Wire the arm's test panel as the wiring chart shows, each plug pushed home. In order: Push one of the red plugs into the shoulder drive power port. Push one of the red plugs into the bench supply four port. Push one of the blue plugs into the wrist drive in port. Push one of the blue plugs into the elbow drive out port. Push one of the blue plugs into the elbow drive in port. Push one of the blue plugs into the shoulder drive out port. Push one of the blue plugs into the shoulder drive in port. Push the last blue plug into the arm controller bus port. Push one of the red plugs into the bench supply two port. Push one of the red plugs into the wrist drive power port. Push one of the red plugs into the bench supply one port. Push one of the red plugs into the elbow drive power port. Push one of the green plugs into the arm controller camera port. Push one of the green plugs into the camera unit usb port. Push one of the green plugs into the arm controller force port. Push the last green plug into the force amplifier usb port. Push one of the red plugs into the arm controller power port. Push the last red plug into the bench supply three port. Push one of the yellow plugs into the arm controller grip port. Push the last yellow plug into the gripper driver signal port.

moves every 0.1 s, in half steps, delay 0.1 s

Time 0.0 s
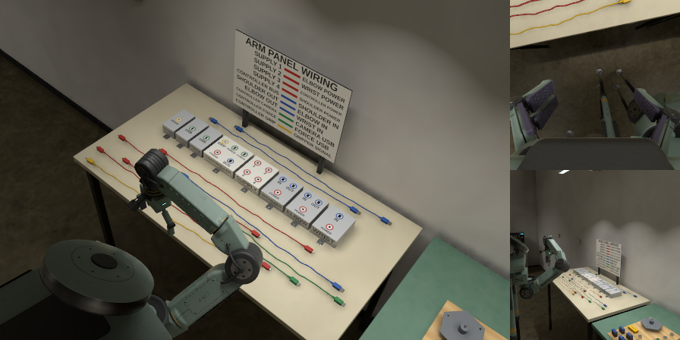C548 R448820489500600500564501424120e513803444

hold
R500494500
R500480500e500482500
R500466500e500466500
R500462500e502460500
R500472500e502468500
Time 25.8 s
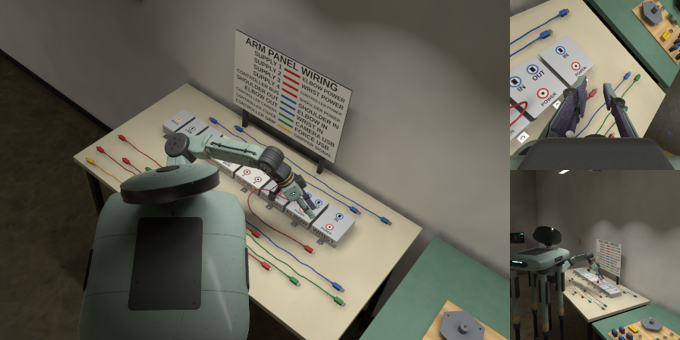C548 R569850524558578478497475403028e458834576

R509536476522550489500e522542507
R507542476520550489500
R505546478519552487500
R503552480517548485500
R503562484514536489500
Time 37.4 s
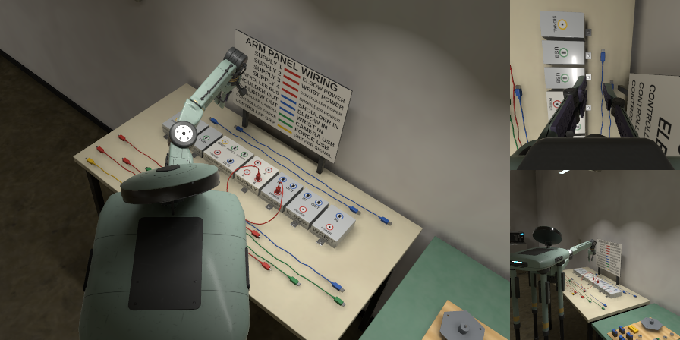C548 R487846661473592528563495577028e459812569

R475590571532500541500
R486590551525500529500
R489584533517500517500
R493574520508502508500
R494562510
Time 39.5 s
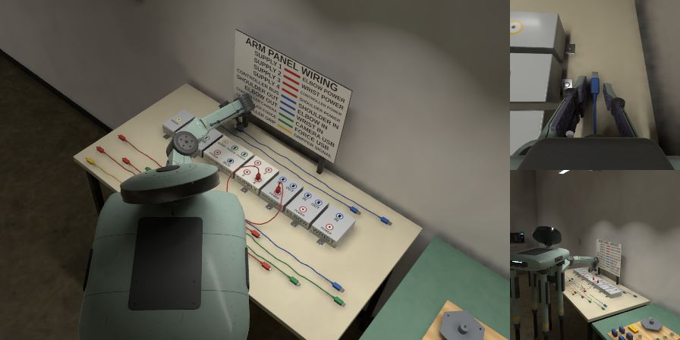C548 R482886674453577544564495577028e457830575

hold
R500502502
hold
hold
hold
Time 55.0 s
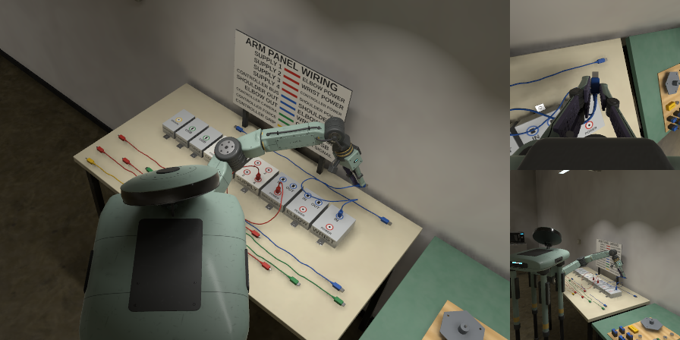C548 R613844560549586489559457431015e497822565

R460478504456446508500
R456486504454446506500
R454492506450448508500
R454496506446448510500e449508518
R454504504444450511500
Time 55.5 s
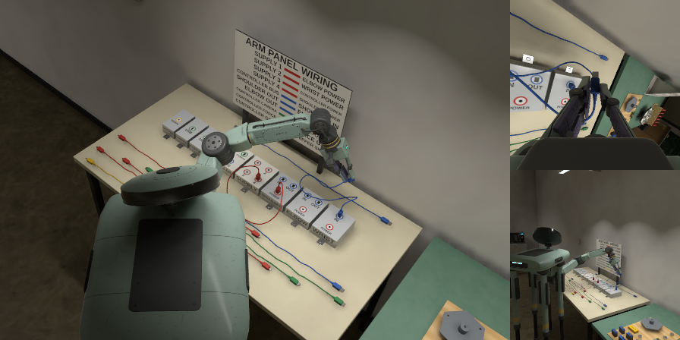C548 R601839561552583478583446491015e485823570

R452512504445452513500
R452520504443454515500
R452530504439454517500
R456540504439458519500e443542517
R460550504443462519500
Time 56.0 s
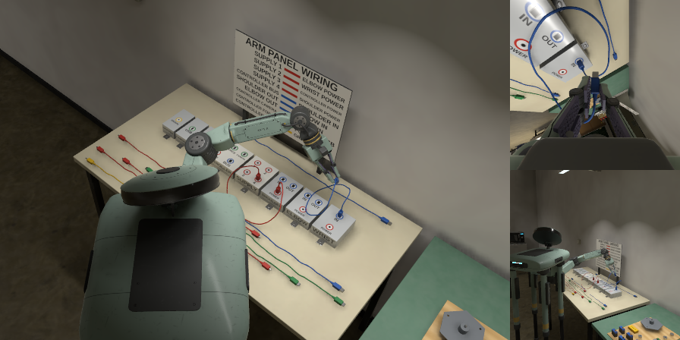C548 R589845562556573460579470554015e469832575

R468560503453468516500
R476566503465478514500
R486558501480490507500
R494546498
R498526500
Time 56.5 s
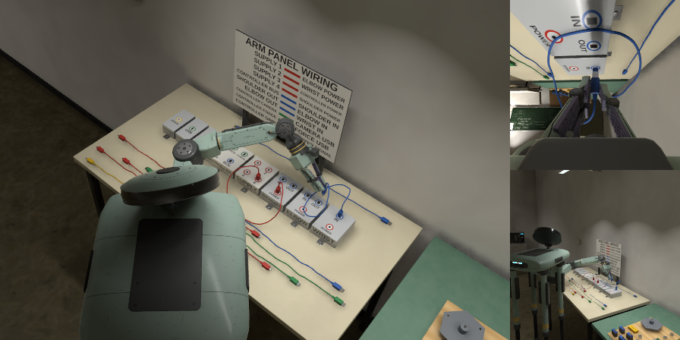C548 R582860562557564449566500575015e461844577

hold
hold
hold
R492514506500498498500e488504501
R486530511498498498500e480520501
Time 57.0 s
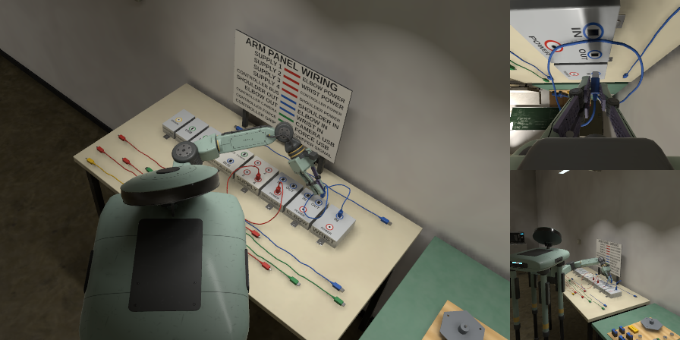C548 R581863563558564449566500575015e459845577

R490532508e486520501
R496524502
R500518500500500500500
R500516500
R500518500
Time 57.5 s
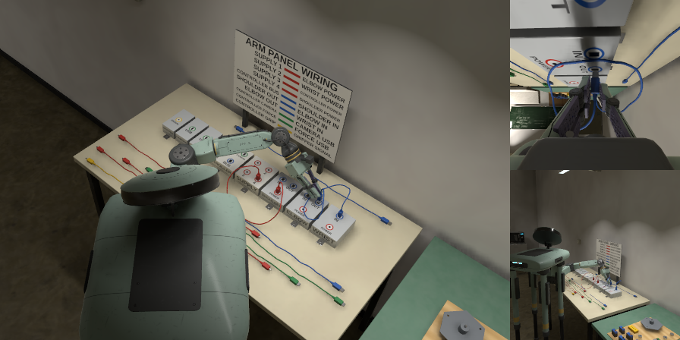C548 R580870564558563449566500575015e457849578

R500518500
R500514502
hold
hold
hold
R500520500
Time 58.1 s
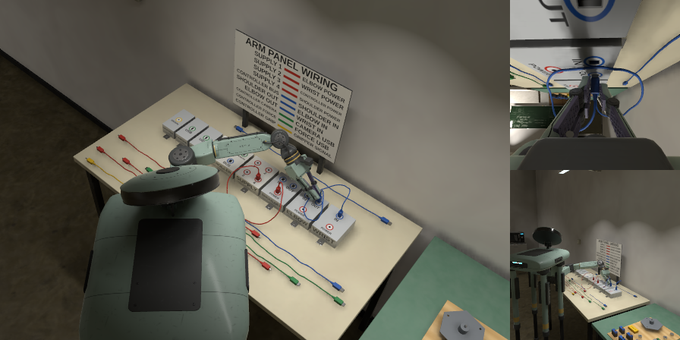C548 R580872564559562448566500575015e457851578

R500532500
R502530500
R502522500
R502520500
hold
hold
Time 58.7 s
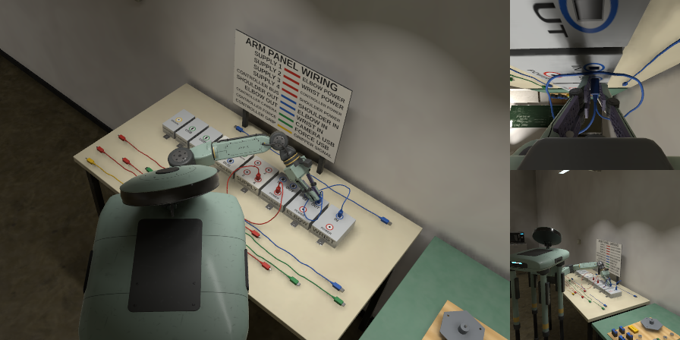C548 R580874564560561448566499575015e456853578

R502522500
R502526500
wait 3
R502512500
R502502500502500504510
R502500500502500504507
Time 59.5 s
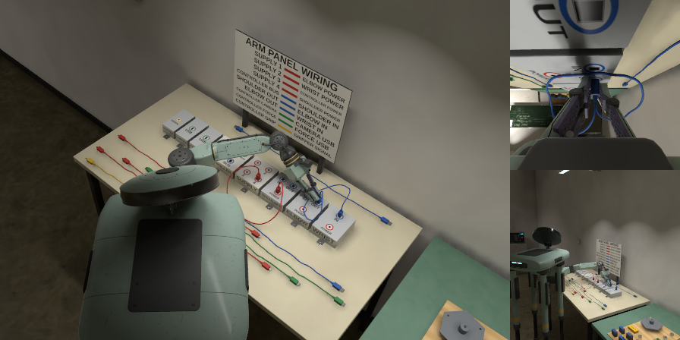C548 R580874564559562448566500575015e457853578

hold
hold
hold
R500498500506500506500
R500496500513500513500e514452499
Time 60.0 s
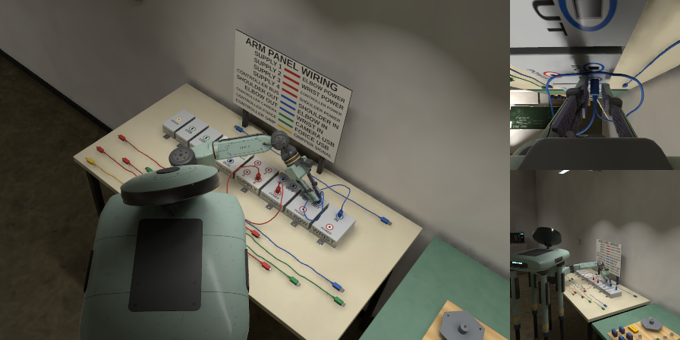C548 R580874564558563449566500575022e458851578

R502494498515500517500
R502496498515500517500
R500498500511500512500
hold
hold
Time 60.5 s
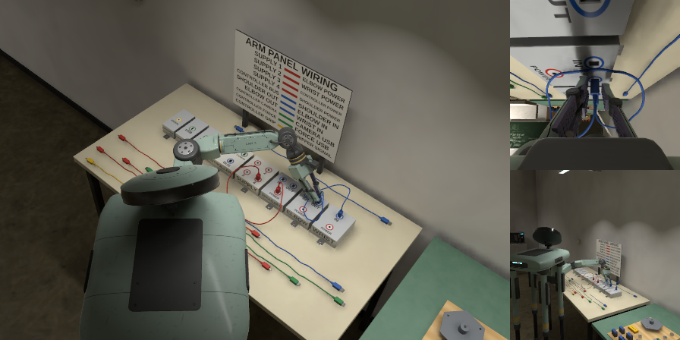C548 R580873564549575457566500575022e461841577

R500500500500500500478
hold
hold
hold
hold
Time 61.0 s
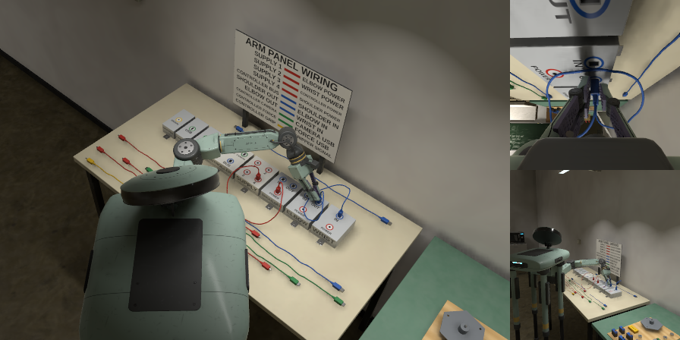C548 R580873564549576457566500575016e461841577

hold
R500502500
R500506500
R500514500
R500520500
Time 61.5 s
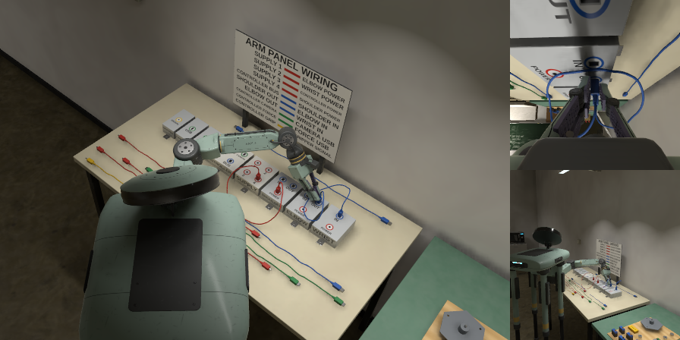C548 R580873564550575457566500575015e461841577

R500524500
R502526500
hold
hold
hold
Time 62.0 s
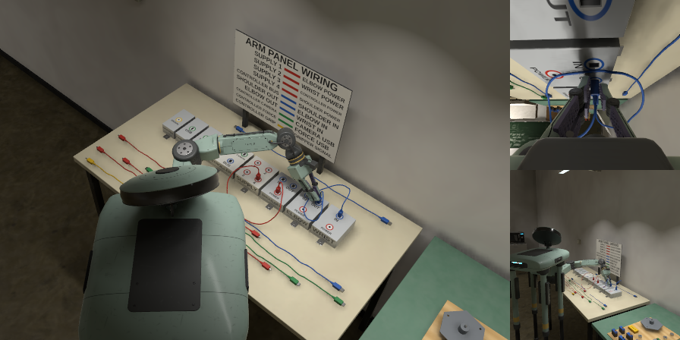C548 R580873564551574456566499575015e461842577

hold
R500510500
R500498500
R502496500
hold
hold
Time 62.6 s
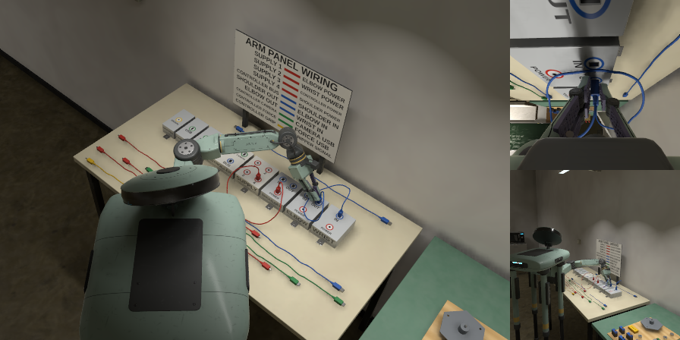C548 R580873564549576457566500575015e462841577

hold
R500502500
R500506500500500498513
hold
hold
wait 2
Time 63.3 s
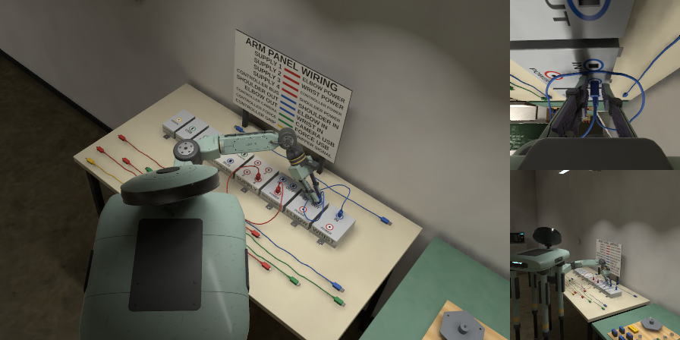C548 R580874564550575457566500575028e461842577

hold
R498496502
R490468506e492478496
R481436513
R471414517504498500500
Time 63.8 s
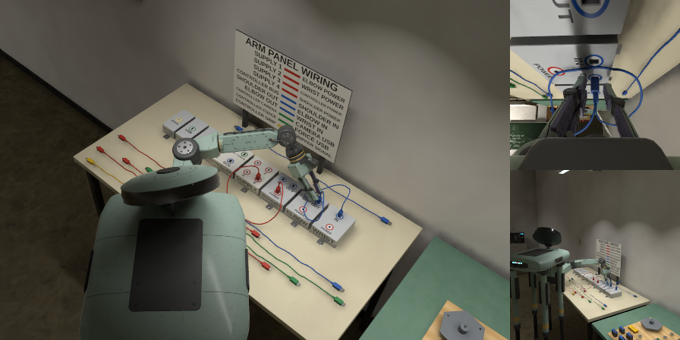C548 R578867565550575457566500575028e460838577

R463408520508496498500
R447402526514492493500e445446484
R435406533520488491500e425444477
R424414543526484489500e411454472
R416430554529484487500e404470468
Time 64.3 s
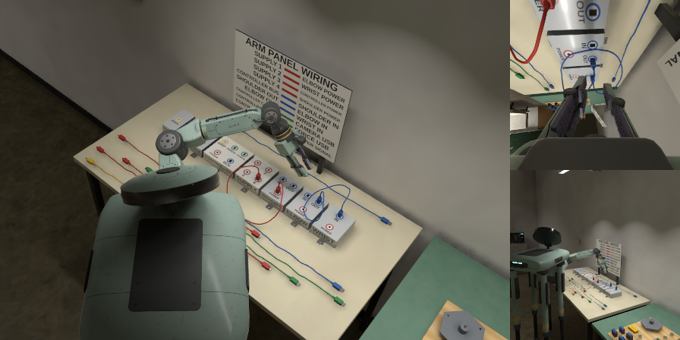C548 R562841573558577474558483580028e443824571

R411448564531484487500e396484463
R409464572533482486472e400496460
R410478580536480488500e404502456
R416492582534480492500e420502458
R420502590532478499500
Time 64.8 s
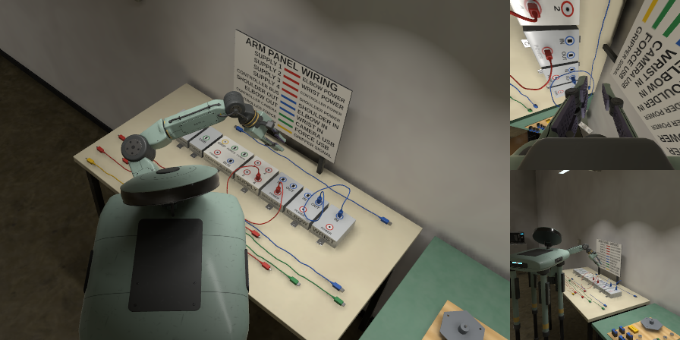C548 R538832594568572510540451578017e417823560

R424510592532480503500
R430522593530482509500
R434530597531482515500e477488477
R441538601529484519500e489484484
R449542600523488521500
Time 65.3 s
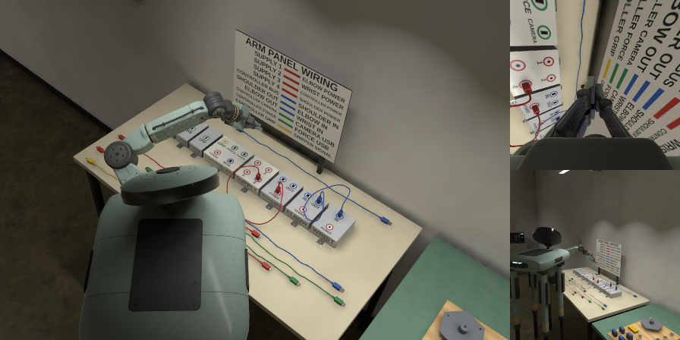C548 R519838620558571541533434567000e408823554

R457552604517494523500
R465562602511500524500e527514527
R474574597505502520500e534522533
R482580589503502518500e536530534
R491584574503504514500e534534533
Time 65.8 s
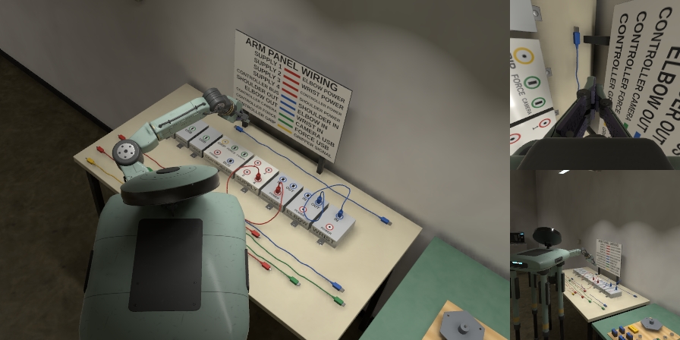C548 R510856647543576548546435561000e415828561

R501582560502502510500e529532527
R506574542502500506500e523532521
R509568528e517532517
R509558520e511528512
R509542512e508518508
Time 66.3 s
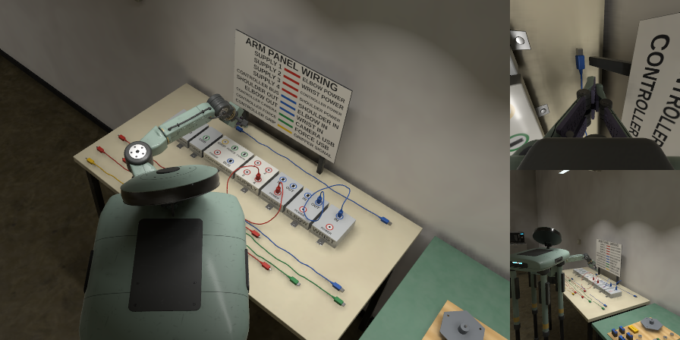C548 R511875658540578549549437560000e421837566

R504524504
hold
hold
R508518510
R517536521
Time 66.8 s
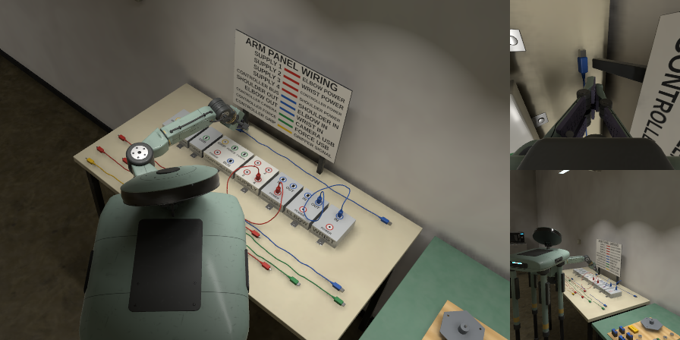C548 R512879659540578549549437560000e422839567

R521540525
R519534521
R515526515
R506518510
R500510500494500504500
